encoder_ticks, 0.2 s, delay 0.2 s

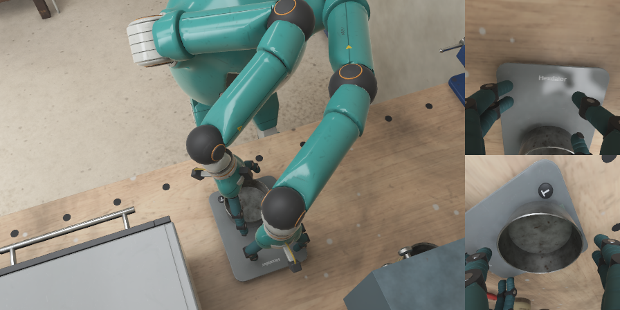R joints 165 -24 136 125 89 89 -33, 448 -134 944, 15 31 -94, -89 45 1, 126, tips 0 -76 146, 12 74 147, -12 74 147. L joints 132 11 -88 38 -71 91 -35, 573 -116 930, 0 1 -100, 0 -100 -1, 76, tips 0 47 145, 12 -46 147, -12 -46 147. Torso joints 383. Camera 814 -283 1861, -46 15 -88, 32 95 -1
3929,1777,3595,3466,3059,3059,1671,126,0,-76,146,12,74,147,-12,74,147,3554,2170,1042,2480,1246,3084,1645,76,0,47,145,12,-46,147,-12,-46,147,383

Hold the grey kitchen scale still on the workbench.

3925,1776,3603,3470,3067,3050,1667,126,0,-76,145,12,74,146,-12,74,146,3545,2172,1039,2492,1242,3072,1651,76,0,47,145,12,-46,147,-12,-46,147,382
